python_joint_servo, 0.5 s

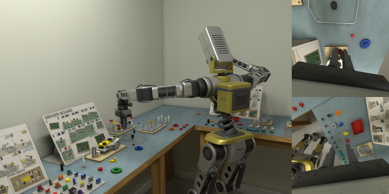R joints 100 75 -71 111 -76 116 18, 353 -352 321, 0 0 -100, 38 -92 0, 33. L joints 83 92 -92 94 -90 81 110, 344 528 121, 0 -1 -100, -95 -31 0, 13. Torso joints 445. Base. Camera -1186 1163 629, 87 -46 -19, -47 -88 -2
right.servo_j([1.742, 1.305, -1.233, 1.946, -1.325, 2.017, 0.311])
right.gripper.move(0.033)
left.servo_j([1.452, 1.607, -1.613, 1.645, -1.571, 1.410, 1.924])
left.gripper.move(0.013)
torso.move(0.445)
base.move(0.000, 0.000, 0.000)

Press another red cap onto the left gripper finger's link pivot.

left.servo_j([1.380, 1.524, -1.599, 1.144, -1.488, 1.365, 1.800])
left.gripper.move(0.000)
